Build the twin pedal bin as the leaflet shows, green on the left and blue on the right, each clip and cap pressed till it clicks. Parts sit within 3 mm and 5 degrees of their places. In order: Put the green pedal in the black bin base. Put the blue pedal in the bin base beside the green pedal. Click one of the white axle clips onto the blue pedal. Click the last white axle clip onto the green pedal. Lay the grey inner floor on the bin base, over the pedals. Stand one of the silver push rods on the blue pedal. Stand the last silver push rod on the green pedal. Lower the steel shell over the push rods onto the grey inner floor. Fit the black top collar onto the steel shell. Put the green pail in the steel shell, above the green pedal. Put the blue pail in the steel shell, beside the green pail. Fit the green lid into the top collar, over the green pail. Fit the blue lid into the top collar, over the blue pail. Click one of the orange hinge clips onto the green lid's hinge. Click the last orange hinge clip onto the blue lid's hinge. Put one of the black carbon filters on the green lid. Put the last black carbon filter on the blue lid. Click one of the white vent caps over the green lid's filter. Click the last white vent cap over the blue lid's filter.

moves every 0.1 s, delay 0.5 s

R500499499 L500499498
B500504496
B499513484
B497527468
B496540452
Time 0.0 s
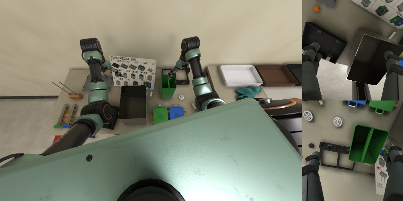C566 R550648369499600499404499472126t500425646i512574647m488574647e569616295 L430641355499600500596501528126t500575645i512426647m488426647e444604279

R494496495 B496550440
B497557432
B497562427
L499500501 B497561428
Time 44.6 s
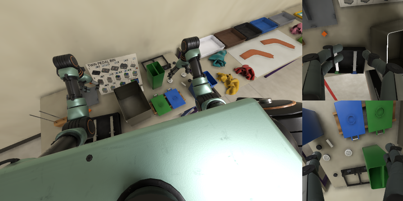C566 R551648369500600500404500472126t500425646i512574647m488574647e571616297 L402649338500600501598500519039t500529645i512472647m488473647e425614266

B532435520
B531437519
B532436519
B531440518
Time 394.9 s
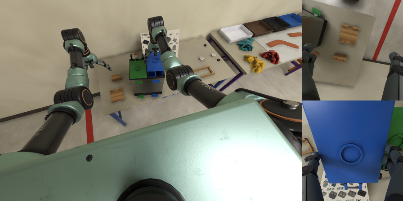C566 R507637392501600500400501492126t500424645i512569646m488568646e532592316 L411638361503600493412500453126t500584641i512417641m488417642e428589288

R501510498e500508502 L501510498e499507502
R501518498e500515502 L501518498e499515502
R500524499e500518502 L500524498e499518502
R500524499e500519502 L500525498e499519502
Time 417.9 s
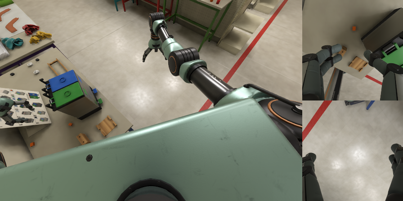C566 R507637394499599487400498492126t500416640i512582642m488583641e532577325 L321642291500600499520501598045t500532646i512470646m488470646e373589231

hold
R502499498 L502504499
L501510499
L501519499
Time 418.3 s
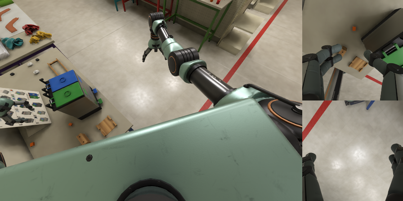C566 R507637394499599487400498492126t500416640i512582642m488583641e533577325 L321642291500600499520501598045t500532646i512470646m488470646e374589231

L500525500
L501529501
L501530502
L501531502501501501500
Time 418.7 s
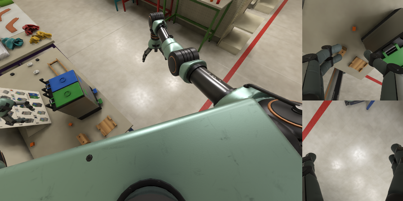C566 R507637394499599487400498492126t500416640i512582642m488583641e532577325 L321644291500600499520501598045t500532646i512470646m488470646e374590231

L500531502
L500527501
L501521500
L501514499
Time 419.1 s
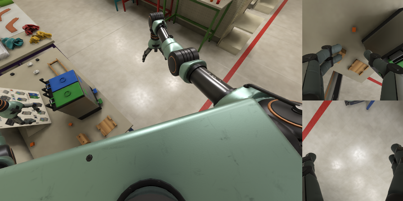C566 R507637394499599487400498492126t500416640i512582642m488583641e532577325 L320655292500600499520501598045t500532646i512470646m488470646e376592234

L502510500
L501504499
L501500499
hold
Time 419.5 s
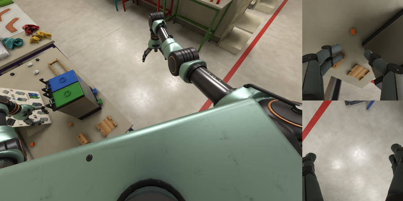C566 R507637394499599487400498492126t500416640i512582642m488583641e532577324 L320668293500600500521500598045t500532646i512470646m488470646e379595241

hold
hold
R502501498 L502501499
R502506498e500504501 L502506499e500507504
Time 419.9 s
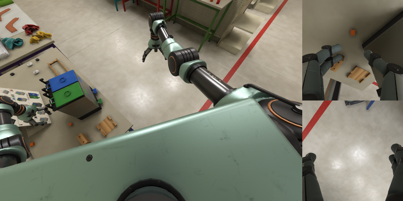C566 R507637394499599487400498492126t500416640i512582642m488583641e532577324 L319671293500600500521500598045t500532646i512470646m488470646e380595243

R502512497e500512501 L503512499e500514503
R502519497e500516501 L502517498e500519503
R501522498e499515502 L501521499e501518506
R502526498e499516502 L502525499e501519508
R502523498e500516502 L502523499e501519506
R502519498e500516502 L502519499e500519504
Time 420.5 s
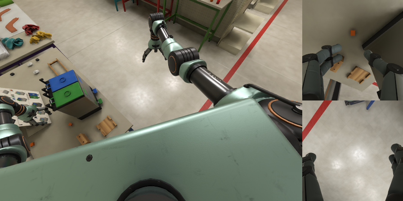C566 R506637394499599487400498492126t500416640i512582642m488583641e532577325 L319672294499600500521500598045t500532646i512470646m488470646e380595243

R502517498e500517501 L502517499e500519503
R502518497e500517501 L502518498e500519503
R502519497e500516501 L502517498e500519503
R502518498e500515502 L502517499e500519503
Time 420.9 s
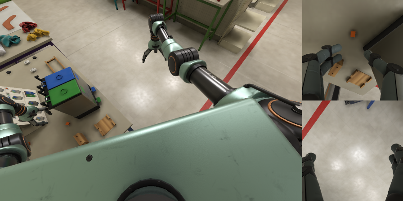C566 R507639394499599487400498492126t500416640i512582642m488583641e532578325 L319674293500600500521500598045t500532646i512470646m488470646e381596244

R502519498e499516502 L502519499e500519504
R502519498e500516502 L502519499e500519504
R502519498e500517501 L502517499e500519503
R502518498e499517501 L502517499e500519503
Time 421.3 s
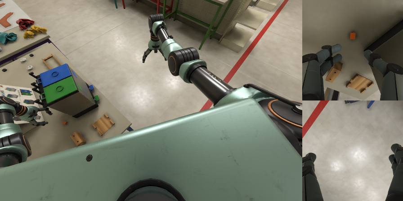C566 R507639394499599487400498492126t500416640i512582642m488583641e532578325 L319674293499600500521500598045t500532646i512470646m488470646e380596244

R502518497e499517501 L502517498e500519503
R502518497e499516501 L502518499e500518504
R501518498e499516502 L501518499e500518504
R501519498e499516502 L502518499e500520504
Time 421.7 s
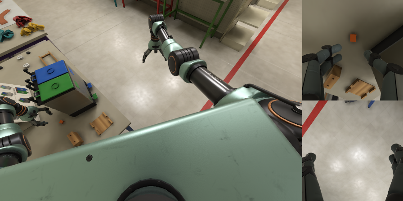C566 R507639394499599487400498492126t500416640i512582642m488583641e532578325 L319674293499600500521500598045t500532646i512470646m488470646e380596244

R501518498e499517502 L502517499e500519503
R502519498e500517501 L502518499e500519503
R502518498e500517501 L502517499e500519503
R502515498e500517501 L502515499e500519502
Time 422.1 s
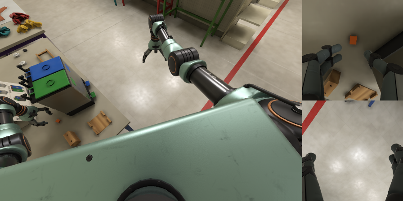C566 R507639394499599487400498492126t500416640i512582642m488583641e532577325 L319673293499600500521501598045t500532646i512470646m488470646e380595244

R502510498e500516501 L501510499e499517500
R502505498e500508501 L501504499e499510501
hold
hold
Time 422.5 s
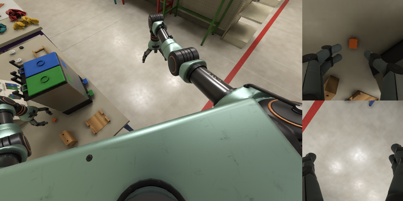C566 R506638394499599487400498492126t500416640i512582642m488583641e532577325 L319673293499600500521501598045t500532646i512470646m488470646e380595244

hold
hold
L502502499t500498500i500501501m500501501
R501499498 L501506499i500501500m500501500
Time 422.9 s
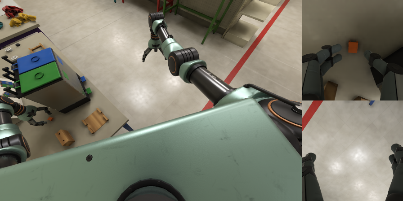C566 R507636394499599487400498492126t500416640i512582642m488583641e532577325 L319671294499600500521500598045t500532646i512470646m488470646e380595243

L500509500t500492498i500505499m500505499
L500510500t500498500i500502500m500502500
L501507500500500500500t500492498i500506499m500506499
L502504499t500500501i500501501m500501501
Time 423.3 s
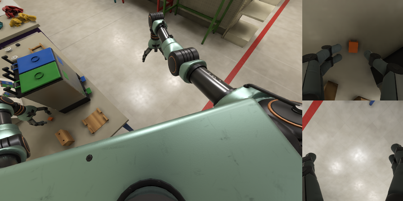C566 R507637394499599487400498492126t500416640i512582642m488583641e532577325 L319671294499600500521500598045t500532646i512470646m488470646e380595243

L502501499t500496500i500503500m500503500
Lt500503501i500499501m500499501
hold
hold
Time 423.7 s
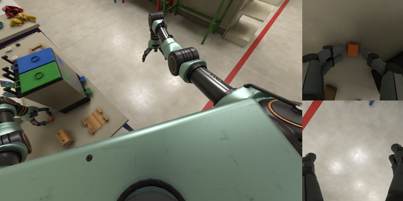C566 R506637394499599487400498492126t500416640i512582642m488583641e532577325 L319676294500600500521500598037t500527645i512473646m488473646e381593248

L502499499m500499500
hold
L502499500
L502500500
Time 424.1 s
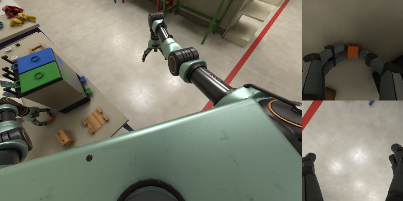C566 R506637394499599487400498492126t500416640i512582642m488583641e532577325 L319677294500600500521500598033t500525645i512475647m488475647e381593248

L502500499
L502500498
L502499499
hold
hold
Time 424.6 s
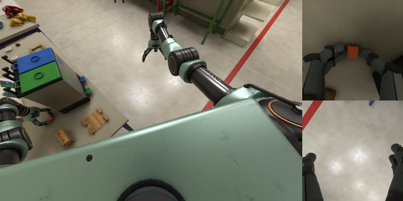C566 R506637394499599487400498492126t500416640i512582642m488583641e532577325 L319677294500600500521500598035t500527645i512474647m488474647e381592249

hold
hold
hold
L502499498
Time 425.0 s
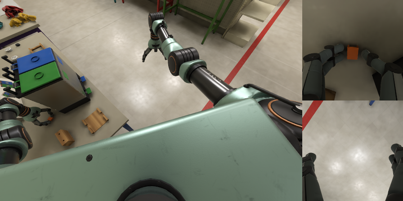C566 R506637394499599487400498492126t500416640i512582642m488583641e532577325 L319678294500600500521500598036t500527645i512474647m488474647e381592250

L503500498
hold
L503499499
L503500498
hold
L502498499i500499500
hold
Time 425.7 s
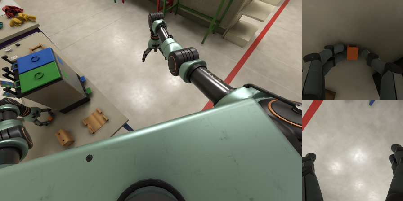C566 R506637394499599487400498492126t500416640i512582642m488583641e532577325 L319678294500600500521500598036t500527645i512474647m488474647e381592250

hold
hold
hold
hold
Lt500498500i500502500m500503500
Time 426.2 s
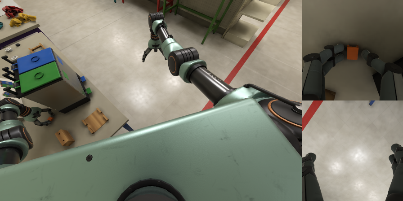C566 R506637394499599487400498492126t500416640i512582642m488583641e532577325 L319678294499600500521501598035t500527645i512475647m488474647e381592250

Lt500495500i500505500m500505500
Lm500505500
Lt500495500i500505500m500505500
Lt500495500i500505500m500505500
Lt500495500i500505500m500505500
Lt500495500i500505500m500505500
Lt500499500i500501500m500501500
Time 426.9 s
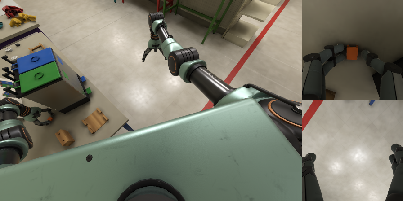C566 R506637394499599487400498492126t500416640i512582642m488583641e532577325 L319678294500600500521500598030t500524645i512477647m488477647e381592250

Lt500494497i500504498m500505498
Lt500488494i500509496m500509496
Lt500482493i500513495m500513495
Lt500484493
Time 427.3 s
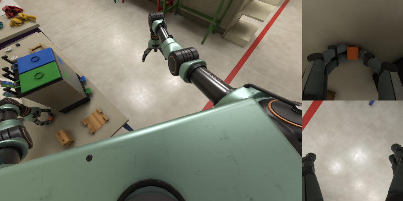C566 R506637394499599487400498492126t500416640i512582642m488583641e532577325 L319678294500600500521501598020t500519646i512482647m488482647e381592250

hold
hold
Lt500485494m500513495
hold
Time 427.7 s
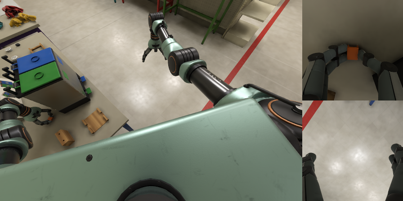C566 R506637394499599487400498492126t500416640i512582642m488583641e532577325 L319678294500600500521500598017t500517645i512483646m488483646e381592250

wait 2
R502498498 L502497498
R502495498e500492501 L502493498e500495502
R502489498e500486501 L501488499e500488503
R501483498e500480501 L502482499e500481504
R502478498e500476501 L503478499e501479502
R502473497e500475501 L503472499e500479499
R502471497e500475501 L502470498e500480496
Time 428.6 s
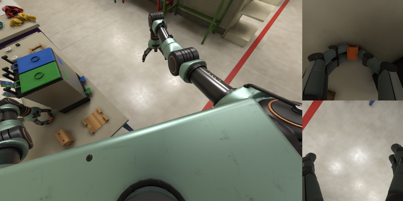C566 R507637394499599487400498492126t500416640i512582642m488583641e532577325 L319678294500600500521500598017t500517645i512483646m488483646e381592250

R501474497e499475501 L502473498e500479499
R501477498e499474502 L502476499e500477503
R502480498e500475502 L502479499e501477505
R502479499e500475501 L502477499e500477504
